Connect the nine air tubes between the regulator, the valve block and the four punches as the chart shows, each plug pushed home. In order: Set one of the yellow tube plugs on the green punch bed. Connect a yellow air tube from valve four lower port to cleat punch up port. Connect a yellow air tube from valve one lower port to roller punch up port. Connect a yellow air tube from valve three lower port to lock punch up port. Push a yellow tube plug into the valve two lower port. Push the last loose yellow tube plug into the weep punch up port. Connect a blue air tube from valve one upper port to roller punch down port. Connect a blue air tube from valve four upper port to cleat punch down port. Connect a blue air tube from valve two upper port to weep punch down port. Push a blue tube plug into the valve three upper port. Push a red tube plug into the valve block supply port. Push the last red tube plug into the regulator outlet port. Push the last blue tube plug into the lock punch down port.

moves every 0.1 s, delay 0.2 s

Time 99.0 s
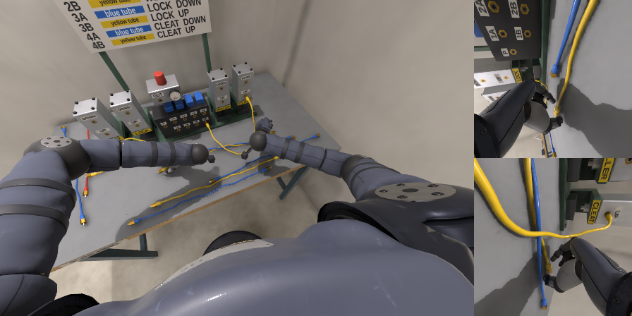C559 R540647374569564534456499590018t515524624i515570626m506544574r490540566l479539560e590606302 L424647325434564461550500414018t515476625i516430626m507457574r490460566l479461560e410572289

hold
hold
hold
R499501501t500508501i500493501 L499501500t500489500i500509500
R499502502t500511501i501490501 Lt500487500i501513500
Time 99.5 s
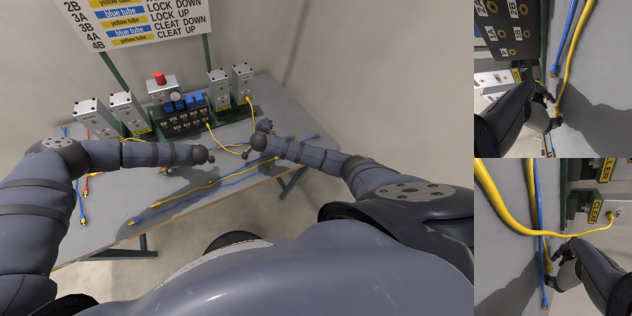C559 R540648374569564534456499590019t515524624i515571625m506544574r490540566l479539560e590606302 L424648325434565461550500414018t515476625i516430626m507457574r490460566l479461560e410572289

Rt500512500i501489500 L499501500t500495499i500505499
Rt501505499i501495499 Lt501487496i502512496m500500499r500500498l500500498
Rt502513496i502487496m500500498r500500498l500500498 Lt500496499i500505499m499500501r499500500l500500499
Rt502520492i503480492m500500497r500500497 Lt501487496i502513496m500500499r500500498l500500499
